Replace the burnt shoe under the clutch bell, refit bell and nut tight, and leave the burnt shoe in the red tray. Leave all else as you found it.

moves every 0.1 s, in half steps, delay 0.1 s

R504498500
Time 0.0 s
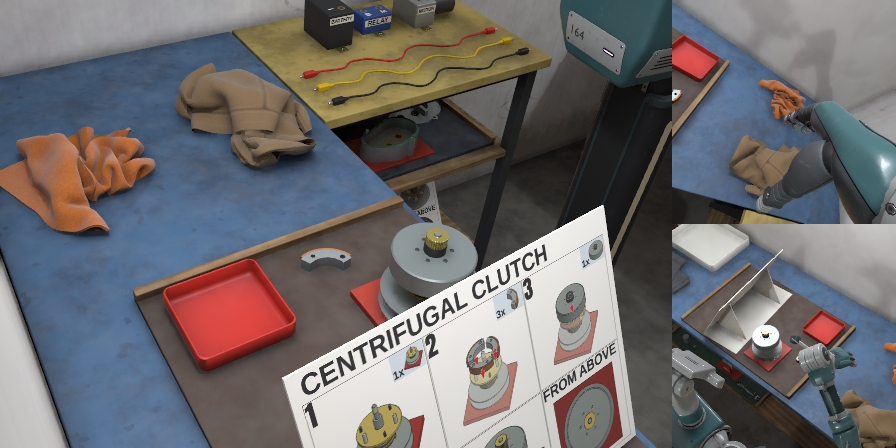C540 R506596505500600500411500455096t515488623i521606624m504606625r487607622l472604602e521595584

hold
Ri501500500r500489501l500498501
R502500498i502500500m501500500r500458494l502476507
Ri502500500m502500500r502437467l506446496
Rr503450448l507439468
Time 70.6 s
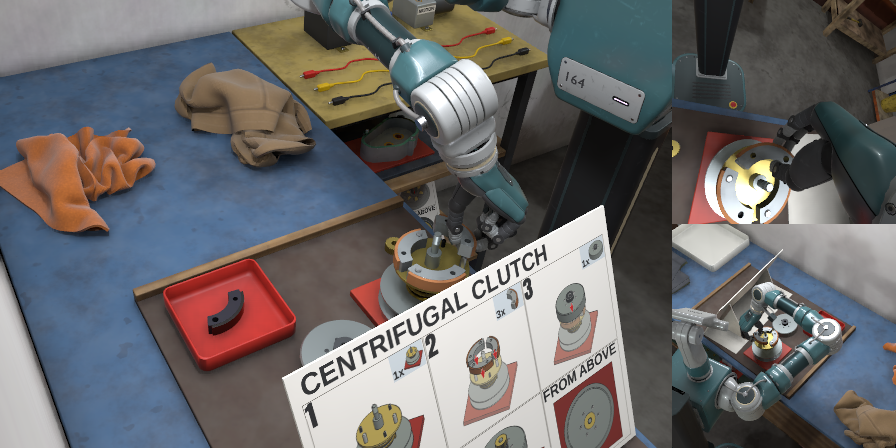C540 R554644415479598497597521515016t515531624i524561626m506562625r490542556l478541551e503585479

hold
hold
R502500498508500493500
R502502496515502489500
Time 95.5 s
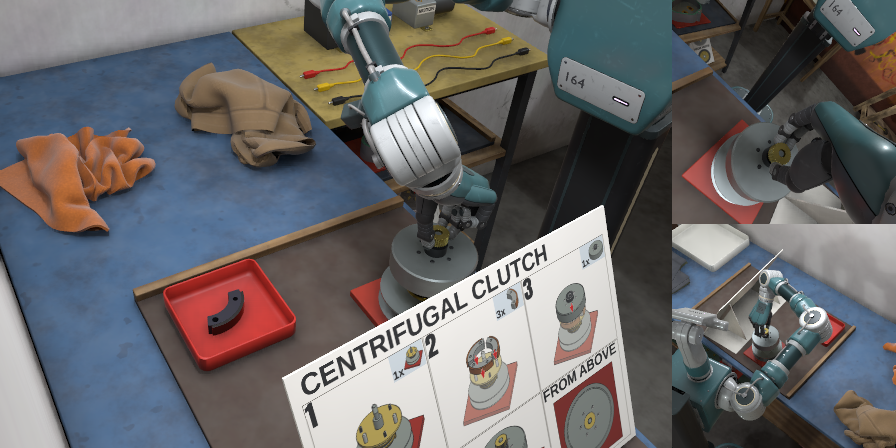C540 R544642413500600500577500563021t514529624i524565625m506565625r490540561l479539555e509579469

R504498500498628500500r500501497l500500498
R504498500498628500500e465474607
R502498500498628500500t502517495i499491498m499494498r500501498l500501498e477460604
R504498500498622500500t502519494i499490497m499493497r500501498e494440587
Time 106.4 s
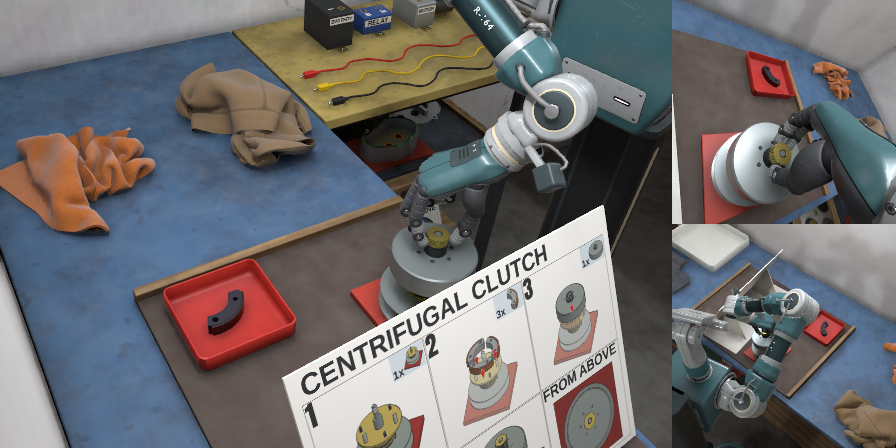C540 R544642413500600500400500496027t514525624i524567626m505566626r490542556l478542551e520555468

R502500500500374500500t501496500i500505499m501506499r500499507l500499504e437512609
R504498500500374500500i500501500r500499506l501498506
R502498502500378500500e452522612
R500498502498394500500r500500502
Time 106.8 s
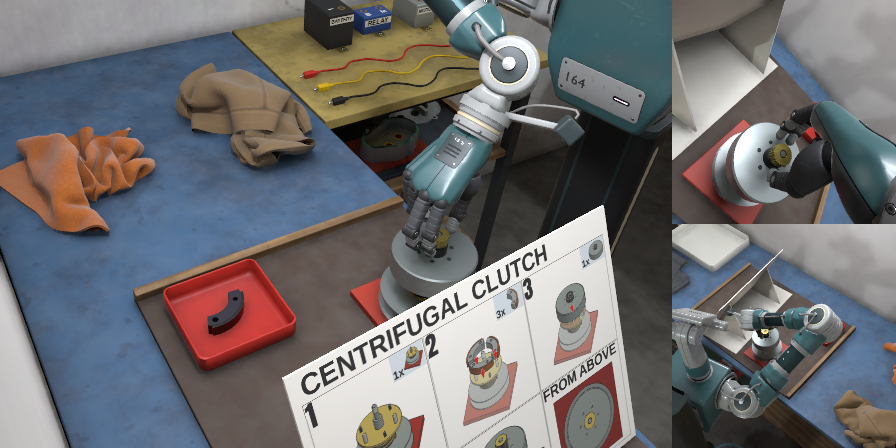C540 R544642413500600501440501420040t514520624i524574625m506575625r490540562l478540556e508558488

R500498500498410498500r500500502l500500502e482506563
R502500500500420498500r500500502
R502500498500428498500
R500498496500436498500l501500500e487524519
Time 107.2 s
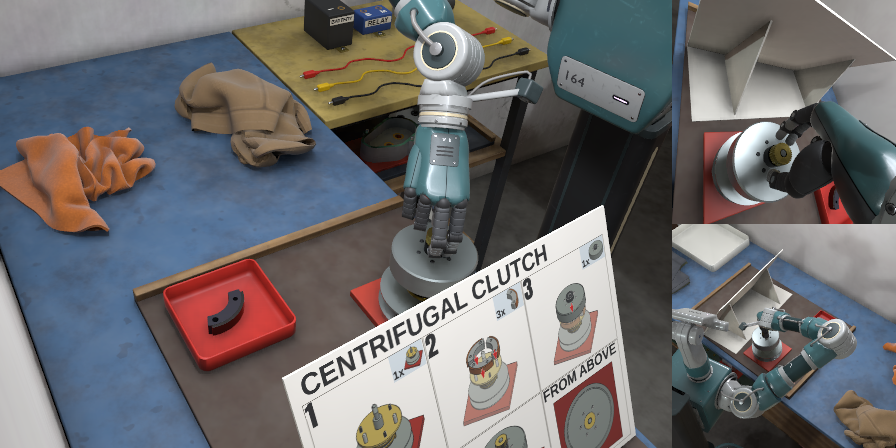C540 R544642414499600501504501400040t514519624i524574626m506574625r490540565l478539559e504559502

R500498498498440498500
R502500500498438500500
R502500500500430500500
R502500500500422500500
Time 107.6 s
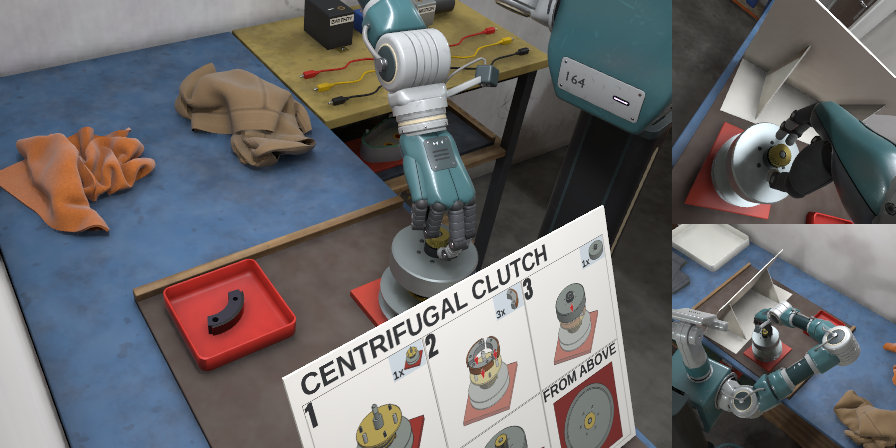C540 R544642413500600500541500409040t514519624i524574626m506574625r490540566l479539559e500567505

R502500500500418500500
R502500500500404500500e498558446
R504500500500386500500
R504500500500374500500e521534402
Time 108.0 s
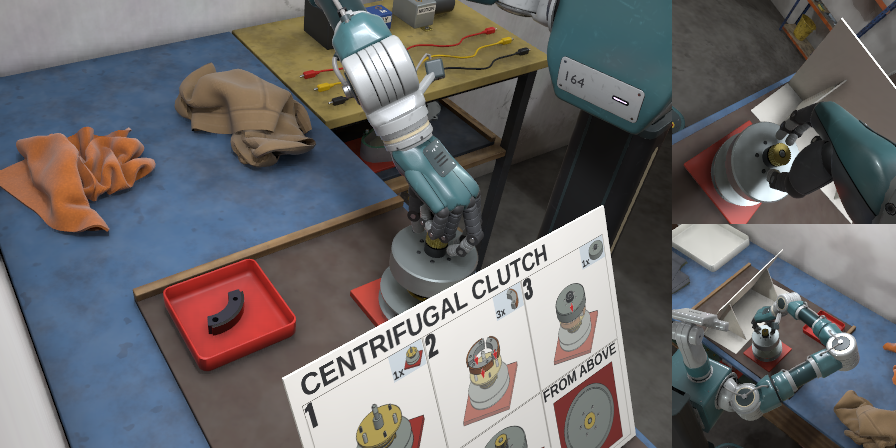C540 R544642413500600500587500451040t514519624i524574626m506574625r490540566l479539559e497581499

R504500500500370500500
R504498500500370502500e543510393
R504500500500372502500
R502500500500372504500e554492406
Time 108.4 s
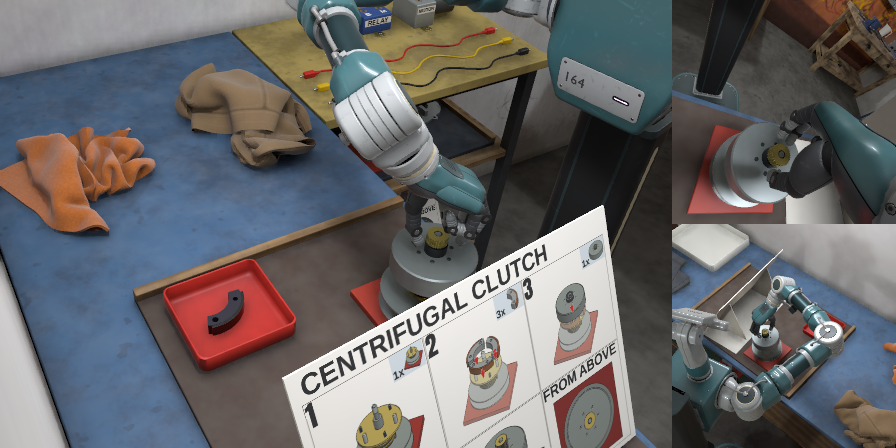C540 R544642413501600499593499537040t514519624i524574626m506574625r490540566l479539559e503587479

R502502500502372504500t501502500i500496499m500499500e557470420
R502500500500372504500t501505500i500494499m500496500e556450434
R502498500500378504500i500494500e551448448
R500498500500414504500t500504500m500496500
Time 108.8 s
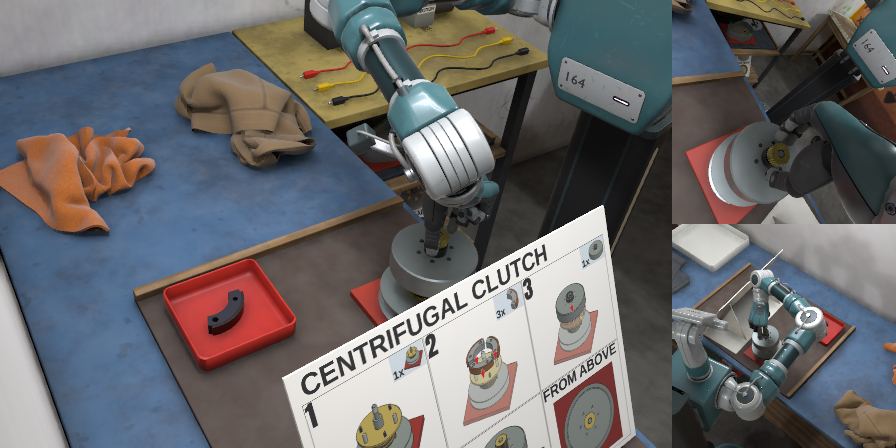C540 R544642413502600500530500595036t515521624i524570625m506573625r490540566l479539559e513582463

R498498500500460504500t500504500i500496500m500496500
R498500500i500495500m500496500
Rt500504500i500494500m500496500
R502500500500500502500t500499500i499500500m500496500
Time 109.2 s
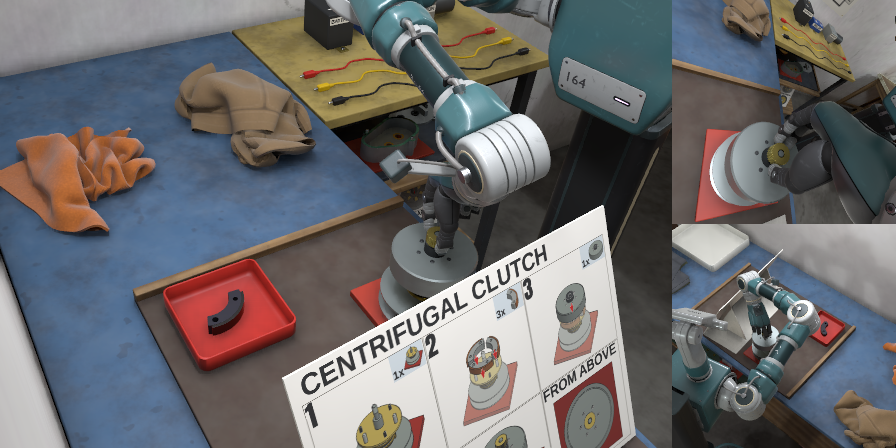C540 R544642413501600500492500600026t515526624i524566625m506568625r490540566l479539559e517578459

Rm500496500
Rm500496500
R504500500500522500500t500505499i500496499m500499499e498500502
R504500500500568500500t501512497i500492498m500497498r500501498l500500498
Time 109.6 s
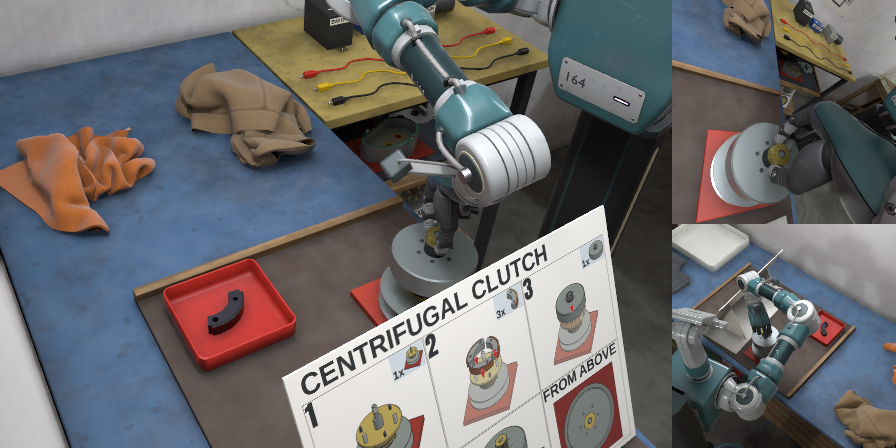C540 R544642413500600500493500600025t515525624i523566626m506564625r490540566l479539559e517578459

R502500500498608500500t501513497i499492498m500496498r500500497e470510532
R502500500500626500500t502513497i498491498m500494498r500500497l501500497
R502498500500628500500t502514497r500500497e453504567
R502498500500628500500t503516496i498490497m500493497r500500497l501500498e450498584
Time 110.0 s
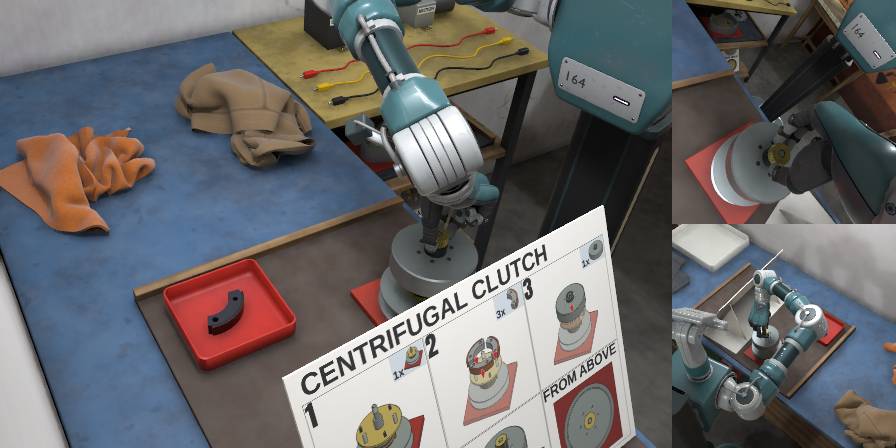C540 R544642413499600500561500579021t514528624i524564626m506564625r490540563l479539557e512579465

R502498500498628500500t503518495i498489497m500493497r500500497l500500498
R502500500498628500500t503519494i498488496m500492497r500500497l500500498e455486603
R502498500498628500500l500500498
R502498500498628500500r500501497l500501498e479456602
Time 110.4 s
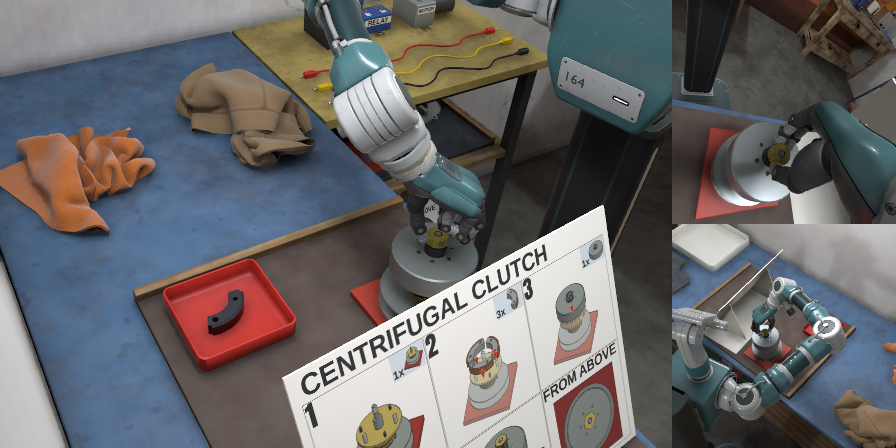C540 R544642413499600501600501502021t514528624i524564626m506563624r490540559l479540554e502578483

R502500502498622500500
R504498502498610500500e512420561
R504500500498598500500r499501499l500501499
R504500500498574502500e546394505
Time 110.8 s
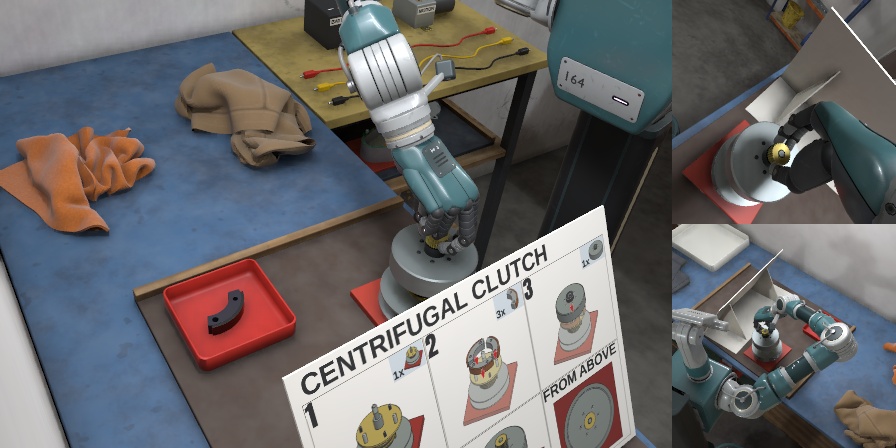C540 R544642413500600501569501428021t514528624i524564625m506563625r490541557l479541552e501567499

R504498502498546502500
R504498500498528500500t504519495r500502499l500501499
R504500500500522500500
R504500500500522502500
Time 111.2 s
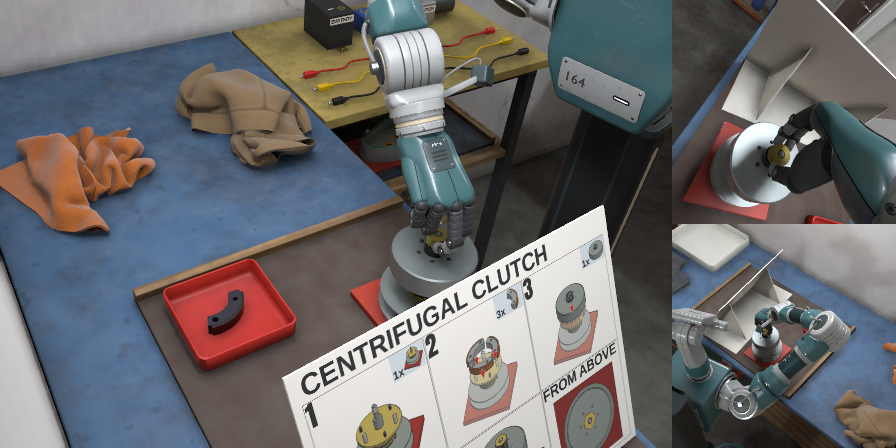C540 R544642413501600500543500410021t514527624i524563625m506563624r490542556l478542551e509550499

R504500500500522502500
R504500502500522502500e545456479
R504500502500522500500e525476488
R504500502500522500500e512488495
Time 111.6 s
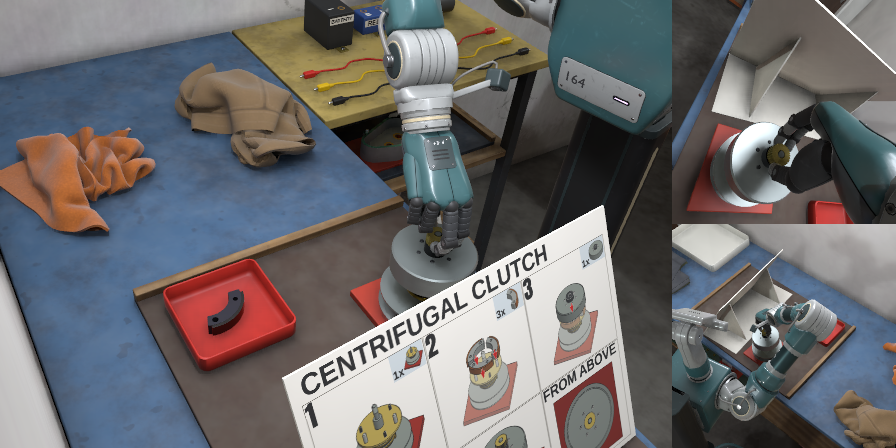C540 R544642413500600500530500405021t515527624i524563625m506563624r490543556l478542551e519539494

R504500502500522500500e504496498
R506500502500522500500
R506500502500532500500
R504502502500554500500
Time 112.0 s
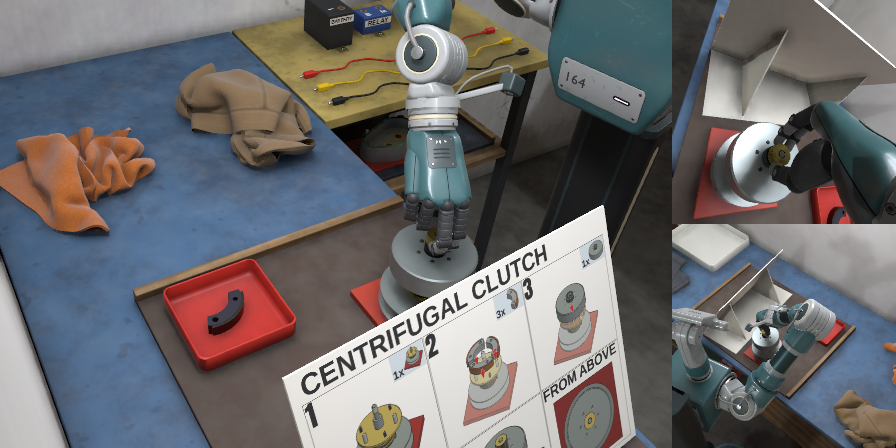C540 R544642413500600500513500401021t514528624i524563625m506563625r490543556l478542551e520538494

R504500500500576500500t505519494m499493498e469542490
R504500500500592502500
R504500500500608502500e527498428
R504502500500620500500e550488406
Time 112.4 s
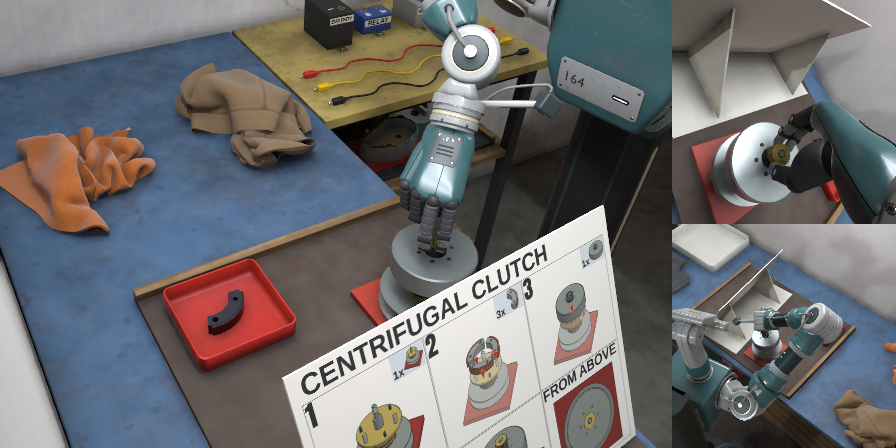C540 R544642413500600500460500408021t515528624i524564625m505563625r490543556l478542551e514546493

R504502498500628500500e543512399
R504502498500630502500e507566403
R502502500502630500500e498582412
R502502500502628500500
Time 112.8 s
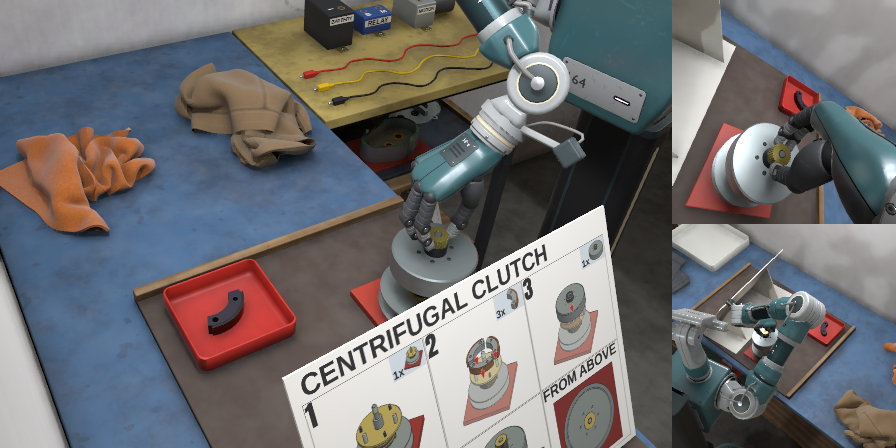C540 R544642413500600499404500472021t514528624i523563625m505563625r490543556l478542551e520549475

R504500500502628500500e537530431
R504500500502610500500t503512497i499494498m500496498
R504500500502566500500t501502500i500499500m500499500e520510473
R504500500502508500500t500499500i500501500m500501500
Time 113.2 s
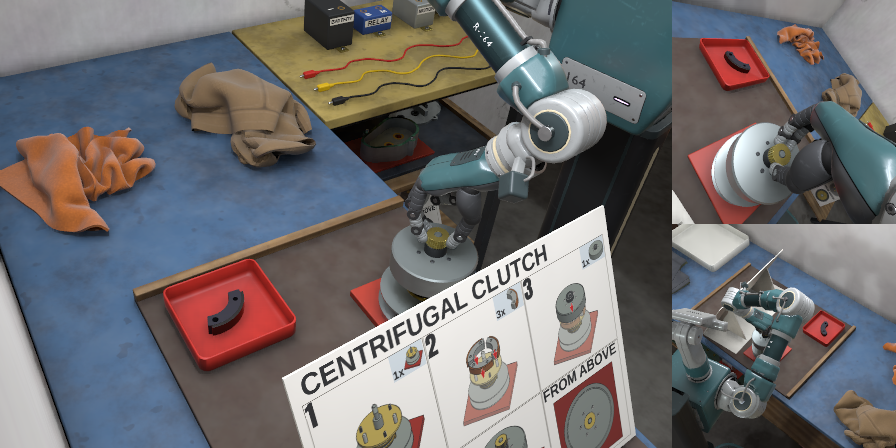C540 R544642413500600499413500550021t514528624i524564625m505564625r490543556l478542551e524557461

R504500500502442500500t501498500i500501500
R502500500502396498500t501498500i500502500m500501500
R502500502502374498500t500497500i500502500m500502500e446498566
R504500502500372500500t500493500i500507500m500508500r500498502l500499502
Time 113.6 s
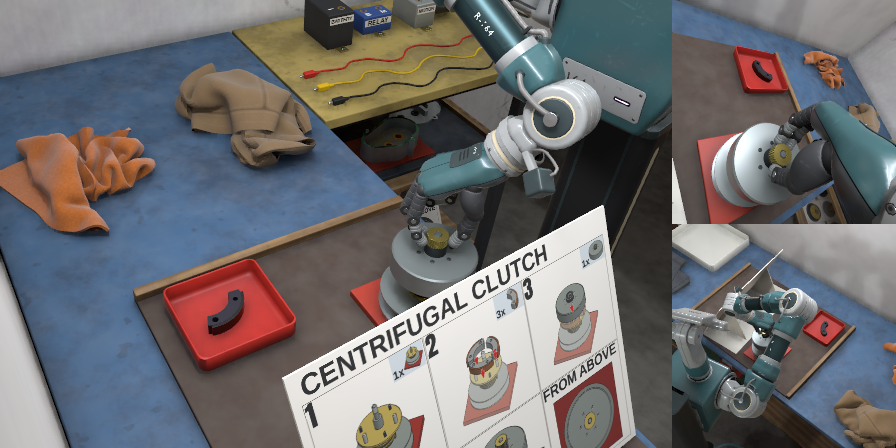C540 R544642413500600500400500507026t514525624i524566625m505566625r490543556l478542551e523556464

R504500502500372500500i500507500m501508500r500499504
R504500502500374500500t501497500r500497504l501498505
R502500502500374500500r500499506l501497504e438522617
R502500502498380500500r500500504l501498505
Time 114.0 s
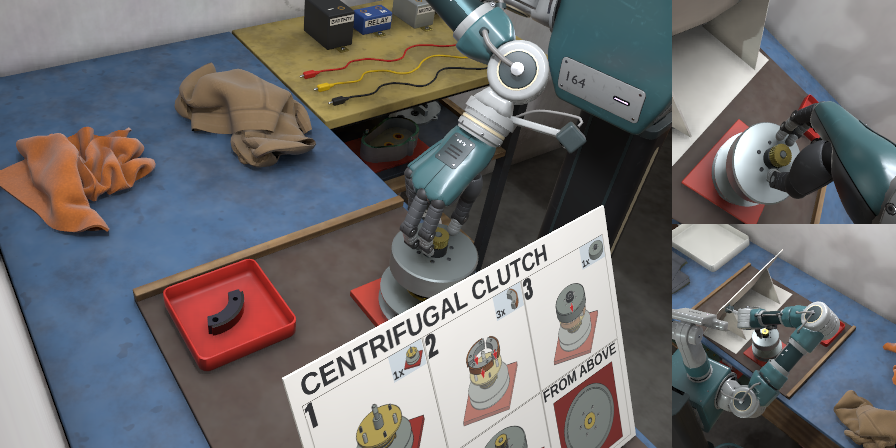C540 R544642413500600501432501427039t515519624i524573626m506574625r490540560l478540555e510557482

R502498500498394500500r500500504l500499504e468516588
R502500500500410498500l500500502
R502500500500420498500r500500502l500500501
R500500500500428498500
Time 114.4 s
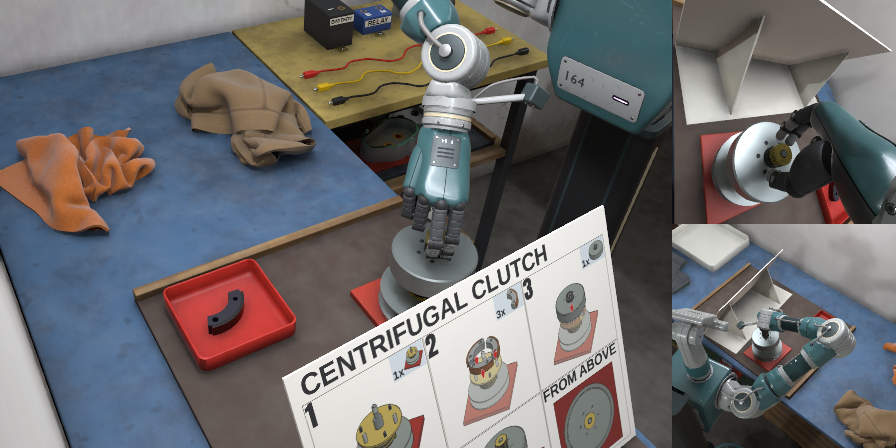C540 R544643413499600501497501400039t515520624i524573626m506574625r490540565l478539559e504560500

R498498498498436498500r500500501
R500498498500440500500e481542513
R502498500500438500500
R502500502500432500500
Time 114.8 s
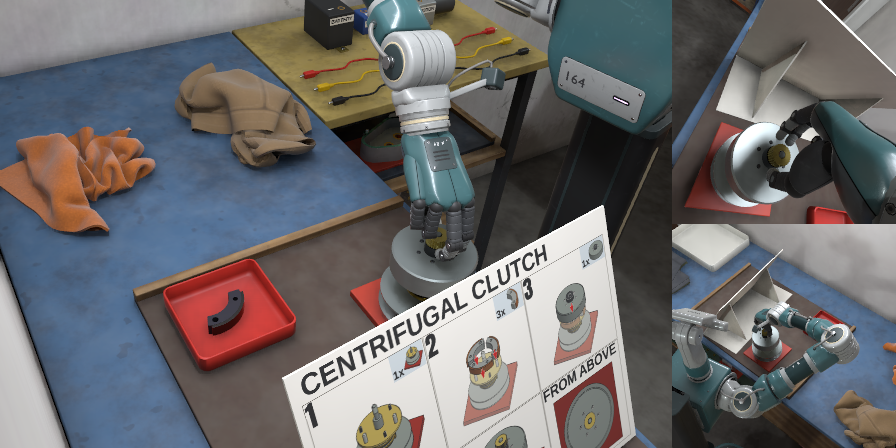C540 R544642413499600500541501409039t515520624i524573626m506574625r490540566l478539559e502563504

R502500500500426498500
R504502500500420500500e488570469
R504502500500404500500
R504500500500386500500e509550421
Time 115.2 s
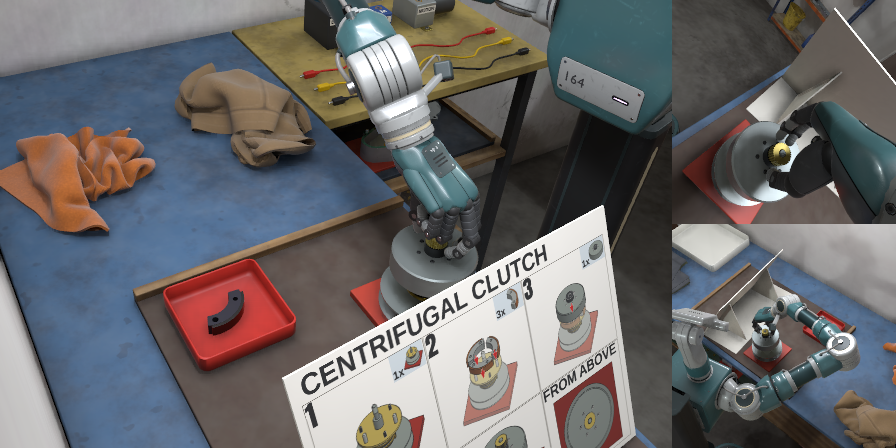C540 R544643413500600500581501442039t515520624i524573626m506574625r490540566l478539559e497578502

R504500500500374500500
R504498498500372500500e533520393
R504500500500372500500
R504500500500372502500e549500398
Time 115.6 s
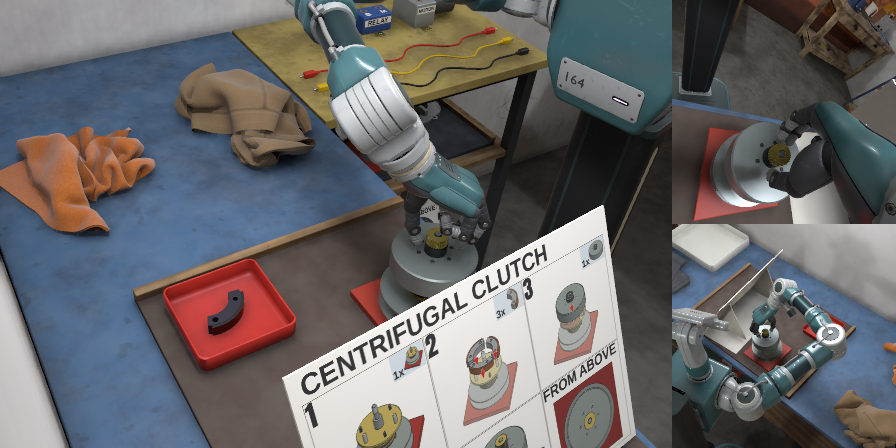C540 R544642413501600499597500523039t515520624i524573626m506574625r490540566l478539559e501586484

R502500500500372504500
R502500500500372504500t500501500i500498500m500498500e558470414
R502500500502372504500t500505500i500495500m500495500e555464430
R500498500500374504500i500495500m500495500e551446448
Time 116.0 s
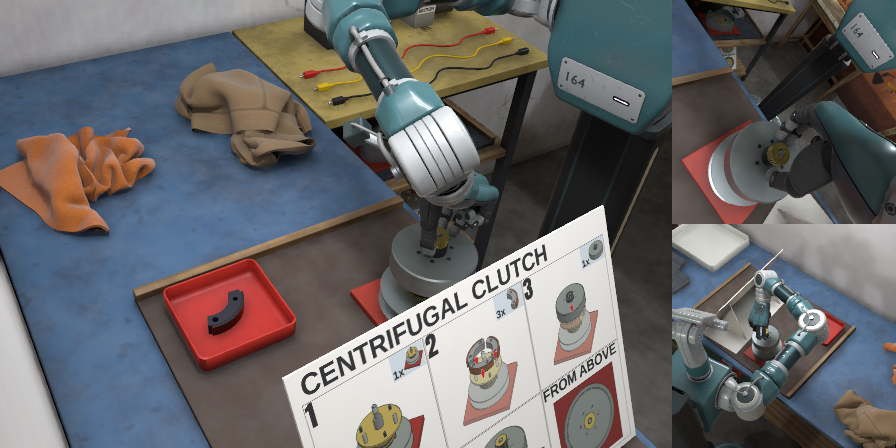C540 R544643413502600499543500590037t515520624i524572626m506573625r490540566l478539559e510585466

R498500500500410504500t500504500i500494500m500495500
R498498500500456504500t500504500i500494500m500495500
Ri500497500m500495500
R500500500t500504500i500500499m500495500
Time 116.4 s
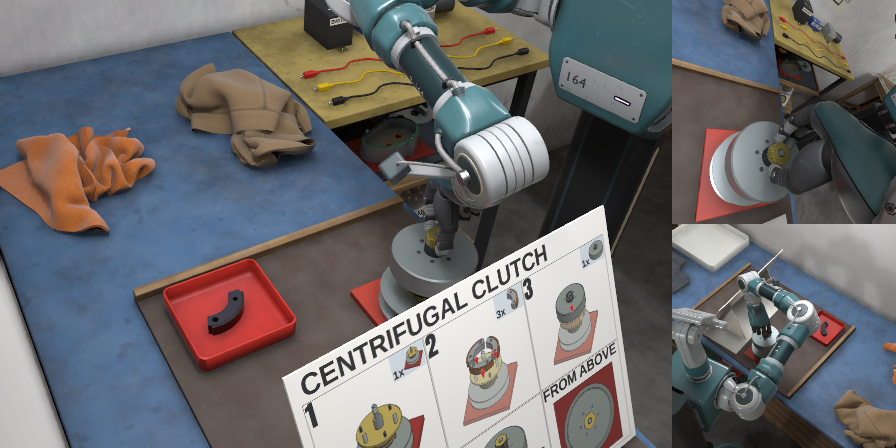C540 R544642413501600500492500600025t515526624i524566626m506566626r490540566l478539559e517579459

R502500500500500502500t500499500m500497500
Rt501506499i499494499m500497499
Rt501513497i499491499m500494497r500500497l501501498
Rt501512497i499492499l501501497
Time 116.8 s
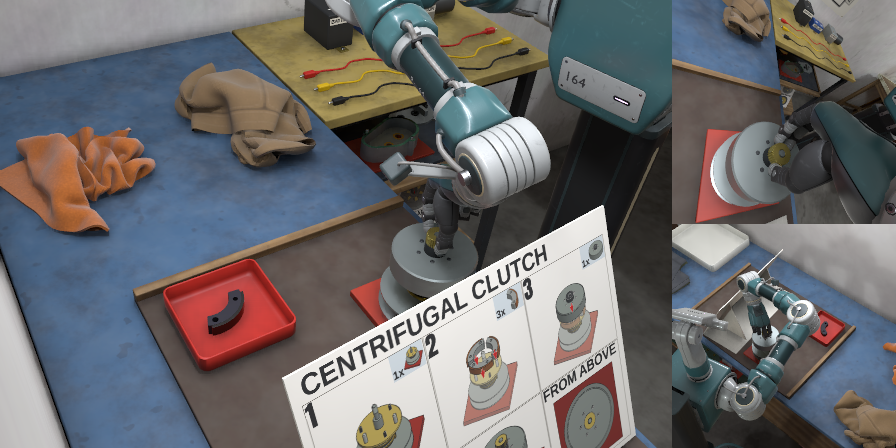C540 R544642413500600500492500600023t515527624i524565625m506564626r490540566l478539559e517578459

R502500500500502500500t501513496i499492498m500494497r500500497
R502500500498538500500t502513496r500500497l501500498e494498506
R502500500498582500500t502514496m500493497r500500497l500500498
R502500500500612500500t502515496i499492497l500500498e468510536
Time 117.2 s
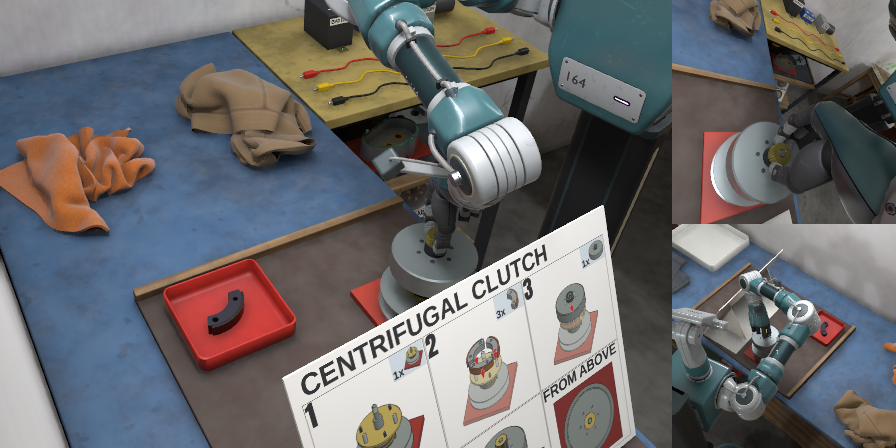C540 R544643413500600500508500600021t515528624i524564626m506564625r490540562l479540556e517578460

R502500500500620500500t502516495i498491497m500492497r500500497l500500498
R502498500500622500500t502518495i498490497m500491497l500501498e453504569
R502498502498622500500r500501497l500501498
R502500502498622500500t503518495l500501498e452492592
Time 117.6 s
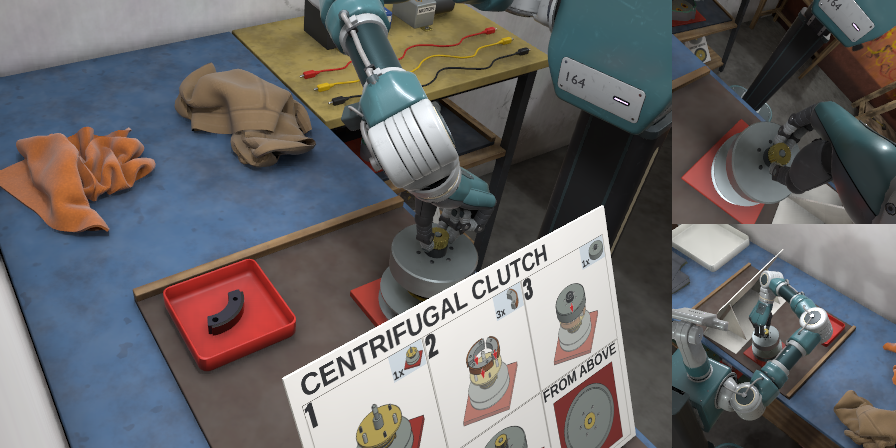C540 R544643413499600500579500561021t514528624i524564625m506564625r490540558l479540553e509580469

R502500502500622500500
R502500502500622498500m499491496r500501499l500501499e467478599
R502500502498620500500e479462596
R502500502498618500500
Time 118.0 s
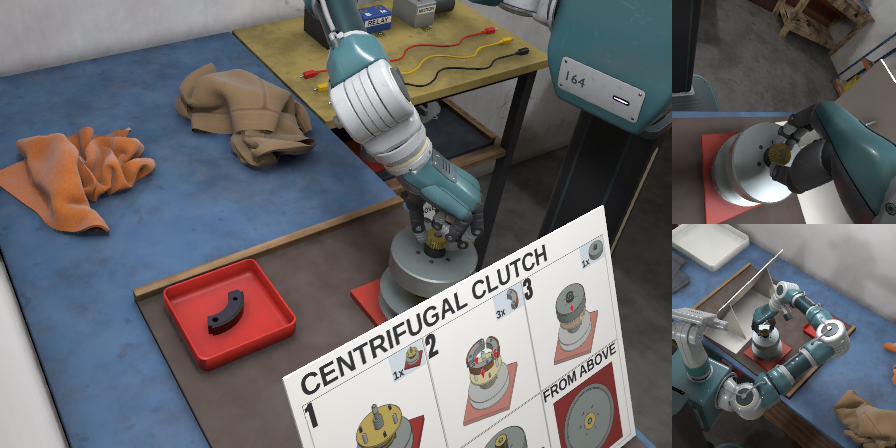C540 R544643413500600501598500482021t514528624i524564625m506564625r490541557l478541551e501577488

R504500500498614500500t504518494r499501499e510424563
R504500500498592500500
R504498502498560500500
R504498502498538500500
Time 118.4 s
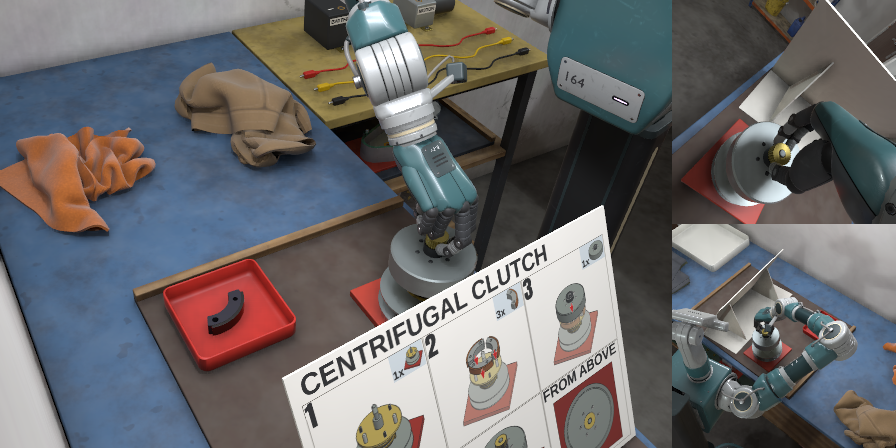C540 R544643413500600501563501422021t515528624i524564625m506564625r490542556l478542551e502563500

R504500500500530500500e531442490
R506500500500530502500
R506500500500530502500
R506500502500530502500
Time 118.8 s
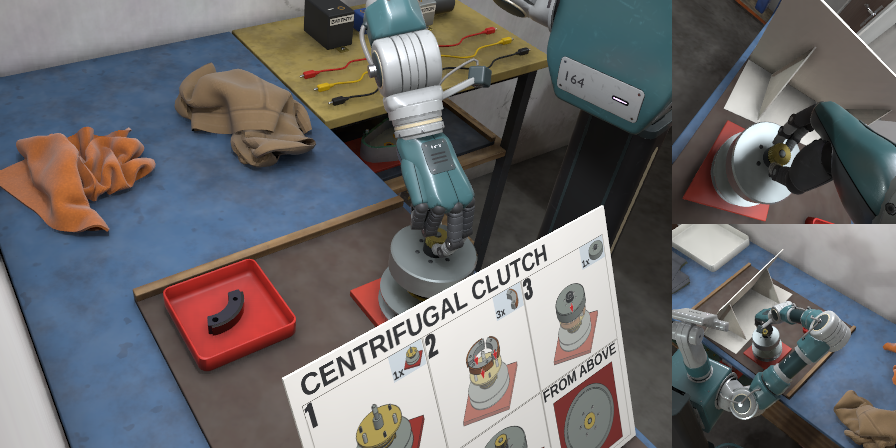C540 R544643413500600500544500410021t515528624i524564625m506563625r490542556l478542551e509550499

R504500502500530500500e550444474
R504500502500528500500e535466484
R504500502500524500500e518484493
R504500502500522502500e508492495
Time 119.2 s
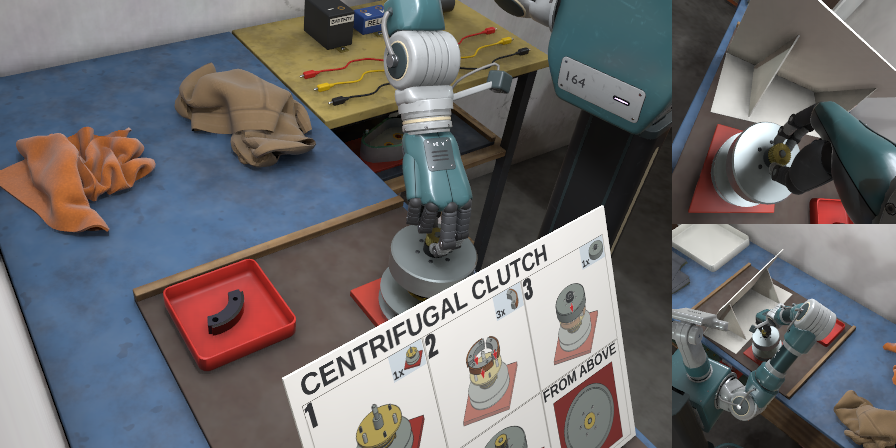C540 R544643413501600500525500403021t515528624i524564625m506563625r490542556l478542551e519539494

R506500502500522502500e490510505
R504500500500522500500e469530514
R504500500500524500500
R504500500500524502500
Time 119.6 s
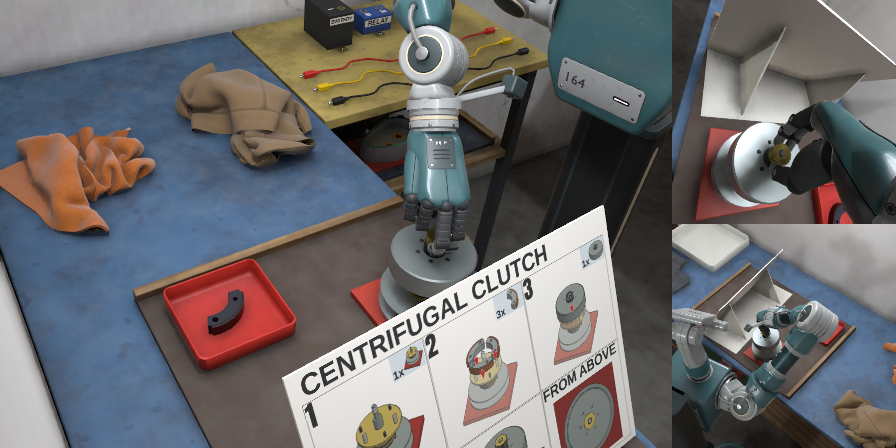C540 R544643413501600500510500401021t515528624i524564625m506564625r490542556l478542551e518540495

R504500500500522502500
R504498500500522500500
R504498500500522500500t504518495i498490497m500493498r500501500
R504500500500528500500
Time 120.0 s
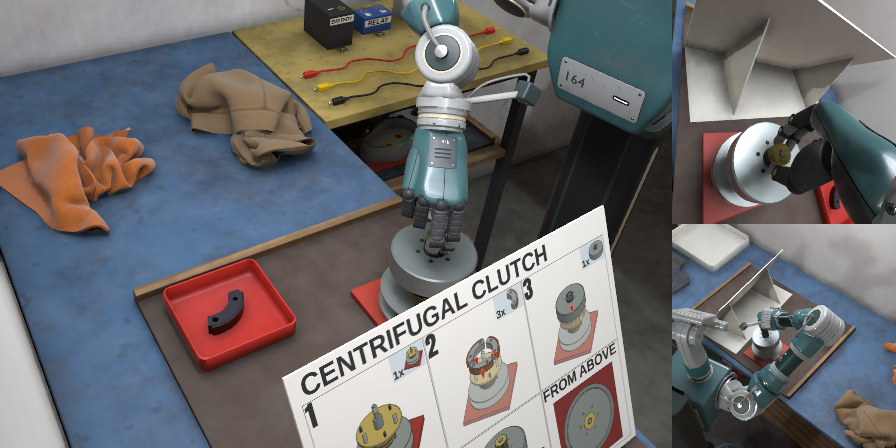C540 R544643413500600500494500400021t515528624i524564625m506563625r490542556l478542551e513545496

R504500500500558502500e502508470
R504500500500592500500e520498440
R504500498500614500500
R504500498500620500500e555490402
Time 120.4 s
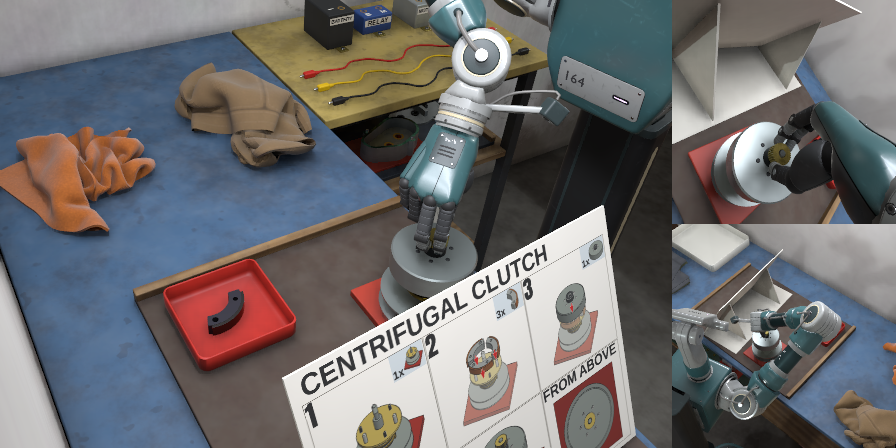C540 R544643413500600500458500409021t515528624i524564625m506563625r490543556l478542551e514546491

R502500498500620502500e537522403
R504500498502620502500e504572412
R502500498502622500500e497582422
R502500500502618500500t505515496i499492497m500493497
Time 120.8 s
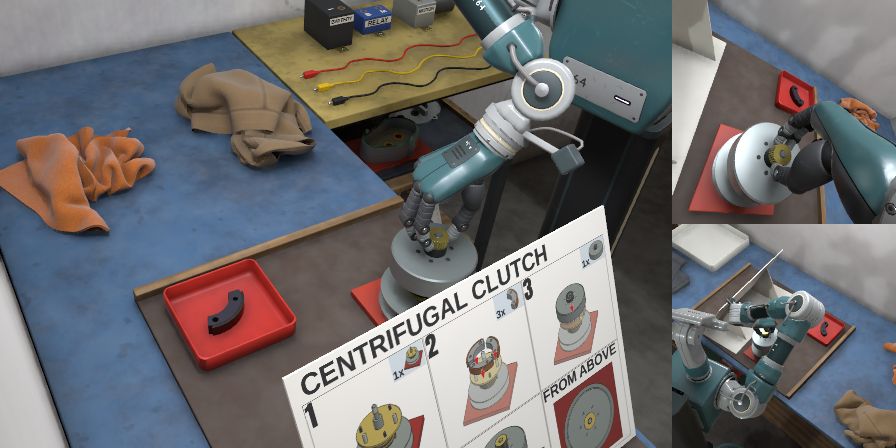C540 R544643413500600499402500480021t512528624i524563625m506564626r490543556l478542551e520551473

R504500502502580502500t503506499i499497499m500497499
Rt504500500i500501500m499500500
R502500502502482500500t504498500i499502500m500501500
R502500502500444500500t502498500i500503500m500501500
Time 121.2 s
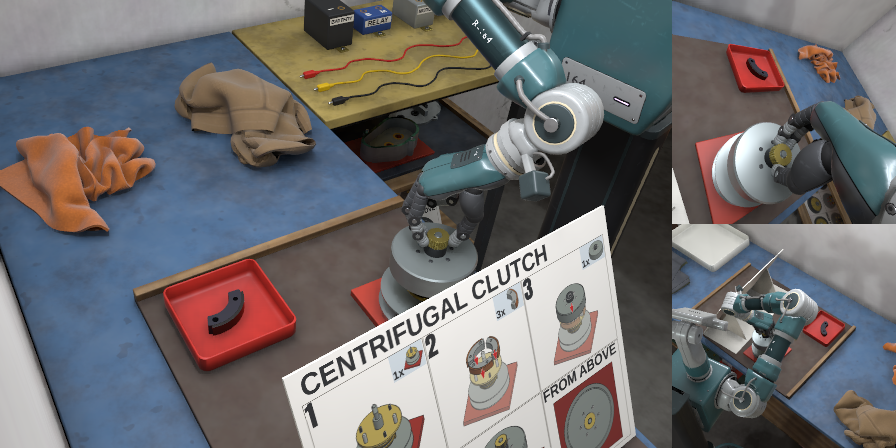C540 R544643413499600500403500524023t512527624i524564625m505566626r490543556l478542551e522558463

R502500502500414500500t501498500i500503500m500502500e469486548
R502500502500400500500t502500500i500498500m501499499r500497510l501497509
R502498500500406500500i500496500
R502498500500422500500t502500500e464498565
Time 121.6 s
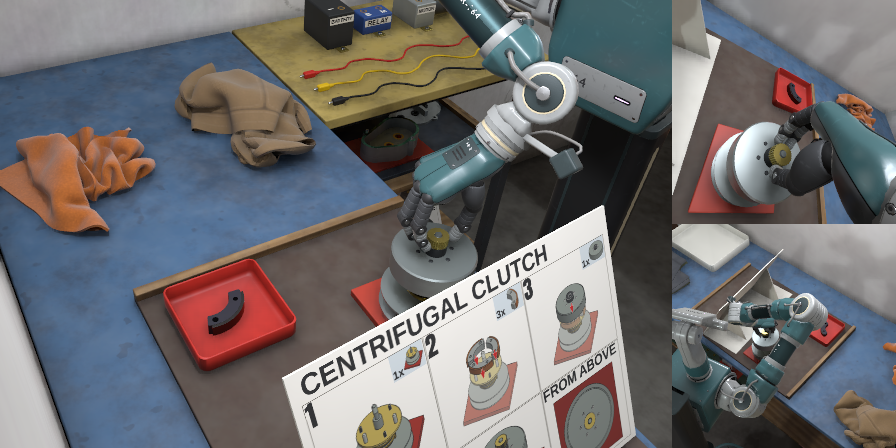C540 R544643413500600500404500473027t513525624i524566625m506567626r490542558l478541553e517556472

R502498500500452500500t501502500i500499500m500499500
R504498500500478500500t500511498i499497499m500496499r500500499l500501498
R504498500500494500500t500515497i499494498m499494498r500500497l501500497
Rt500511498i499494498m500495498l501500497
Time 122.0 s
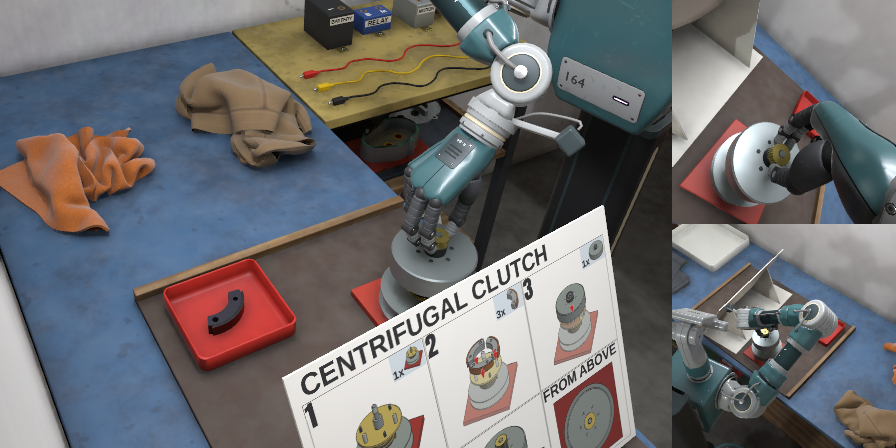C540 R544643413500600500421500439023t515526624i524565626m506565625r490540565l479539559e512556481

Rt501512497i499493498m500495498r500500497l501501497
Rr500500497l501500497
Rt501514497i499492498m500493498l500500498
R502498500500506500500t502520494i498489497m499490497r500500497l500500498
R502500500500520500500t502524492i498487496m499489496l500500498
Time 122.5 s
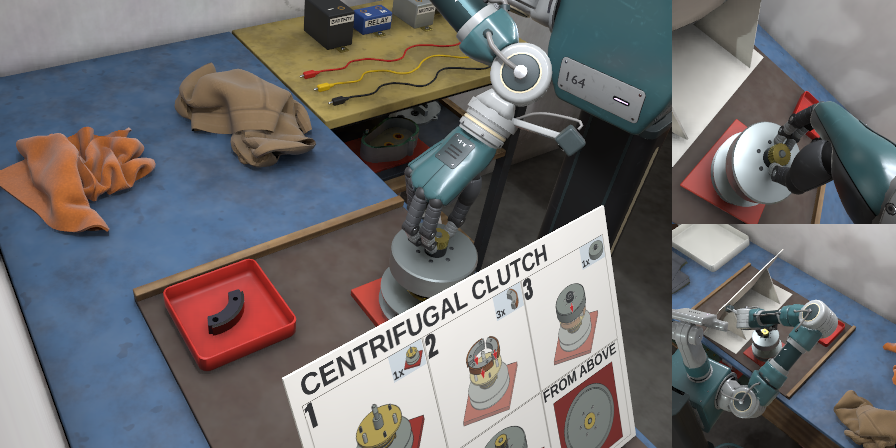C540 R544643413500600500421500439022t515527624i524564625m507564625r490540561l479539555e512556481

R504500500500536500500t502525491m499489495r500501497l500501498
R504500500500548500500t503527491i498486495m500488495l500501498
R504500502500554500500t505530489i498484495m500485494e525500458
R502500502500554500500t508531488i498484494m499484493r500501499l500501499
